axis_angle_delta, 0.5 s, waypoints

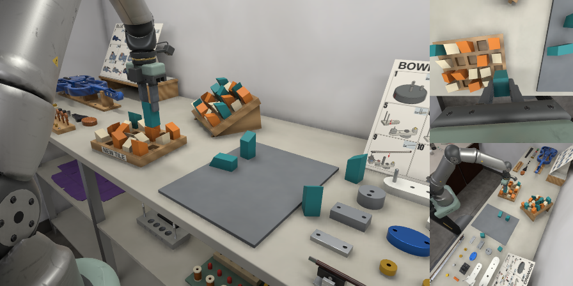R 577 -265 161, 0 0 -100, -87 -49 0, 31. Base. Camera -256 -128 406, 85 -34 -41, -38 -92 -4

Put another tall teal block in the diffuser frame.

position: 0.6 0.8 -0.4; rotation: 0.01 -0.01 1.00 1.7; gripper: 0.0
base: 0.0 0.0 0.0
